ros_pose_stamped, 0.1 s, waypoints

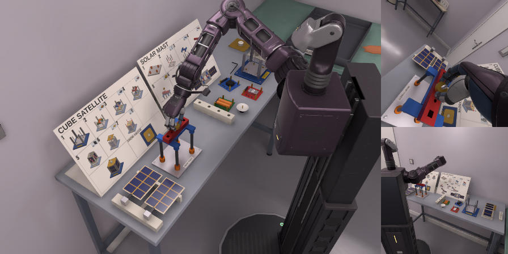R 453 -114 186, 0 0 -100, 58 82 0, 22, tips 14 23 104, 20 57 105, 5 58 105, -8 34 52, -18 33 46. Base. Camera 347 788 1099, 4 -70 -71, -100 -6 0
pose: {position: {x: 0.4532, y: -0.1135, z: 0.1857}, orientation: {x: 0.304, y: 0.953, z: 0.001, w: 0.001}}
gripper: {position: 0.0223}
thumb: {thumb_x: 0.0141, thumb_y: 0.0225, thumb_z: 0.1044}
index: {index_x: 0.0199, index_y: 0.0568, index_z: 0.1052}
middle: {middle_x: 0.0053, middle_y: 0.0580, middle_z: 0.1053}
ring: {ring_x: -0.0080, ring_y: 0.0336, ring_z: 0.0516}
little: {little_x: -0.0178, little_y: 0.0333, little_z: 0.0464}
base: {forward: 0.0000, left: 0.0000, turn_left: 0.000}

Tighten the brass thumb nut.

pose: {position: {x: 0.4535, y: -0.1134, z: 0.1857}, orientation: {x: 0.486, y: 0.874, z: -0.003, w: 0.000}}
gripper: {position: 0.0074}
thumb: {thumb_x: 0.0133, thumb_y: 0.0330, thumb_z: 0.1014}
index: {index_x: 0.0191, index_y: 0.0523, index_z: 0.1041}
middle: {middle_x: 0.0052, middle_y: 0.0531, middle_z: 0.1033}
ring: {ring_x: -0.0080, ring_y: 0.0336, ring_z: 0.0496}
little: {little_x: -0.0178, little_y: 0.0343, little_z: 0.0446}
base: {forward: 0.0002, left: 0.0006, turn_left: 0.000}
